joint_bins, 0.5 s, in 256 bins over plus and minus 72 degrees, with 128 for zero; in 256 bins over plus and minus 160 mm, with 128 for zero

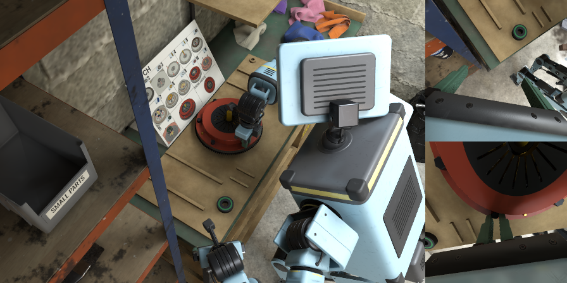R joints 134 18 -89 109 -80 90 -90, 426 -20 72, 0 0 -100, 1 -100 0, 14. L joints 149 115 -79 138 119 -93 -15, 289 398 154, 33 -35 -88, -72 -70 0, 110. Torso joints 301. Base. Camera 89 724 1237, 31 -48 -82, -84 -55 0

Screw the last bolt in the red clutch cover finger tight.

129 127 126 127 129 126 175 0 128 128 128 128 128 128 128 255 128 128 128 128
